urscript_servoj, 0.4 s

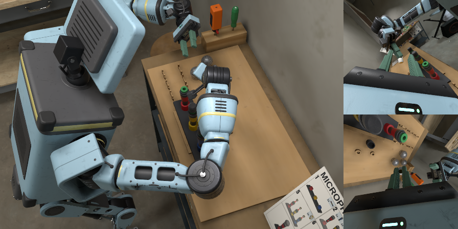R joints 125 38 -82 101 109 -63 33, 522 -48 234, 12 62 -77, -54 70 48, 9. L joints 106 41 -76 84 -12 66 -136, 516 71 275, -30 -95 0, -58 18 -80, 41. Torso joints 405. Base. Camera 144 -822 1291, 17 54 -83, 92 -38 -6
servoj([2.1752, 0.6697, -1.4282, 1.7683, 1.9061, -1.1071, 0.5683]) # right
rq_move(234) # right
servoj([1.8576, 0.7215, -1.3229, 1.4703, -0.2029, 1.1546, -2.3652]) # left
rq_move(159) # left
set_torso([0.405])
set_base([0.000, 0.000, 0.0000])

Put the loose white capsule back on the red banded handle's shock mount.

servoj([2.0801, 0.7642, -1.3263, 1.8913, 1.8999, -0.9464, 0.3702]) # right
rq_move(254) # right
set_base([0.000, 0.000, -0.0002])
